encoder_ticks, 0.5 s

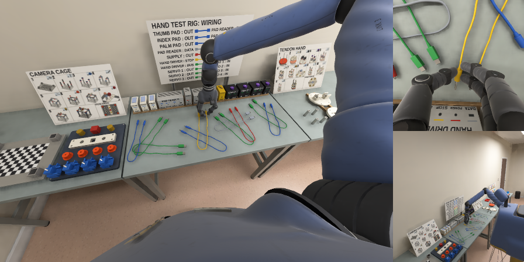R joints 112 37 -124 113 -65 7 75, 703 -205 33, 0 -1 -100, 2 100 -1, 5, tips 0 -13 176, 15 13 178, -15 14 178. Torso joints 609. Base. Head -12 52. Camera 130 -21 617, 60 -12 -79, -21 -98 0
3318,2467,641,3338,1306,2132,2896,5,0,-13,176,15,13,178,-15,14,178,609,0,0,2048,1912,2639

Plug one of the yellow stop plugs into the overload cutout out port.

3355,2505,630,3338,1287,2157,2824,0,0,2,170,15,1,173,-15,1,173,606,0,0,2048,1912,2639
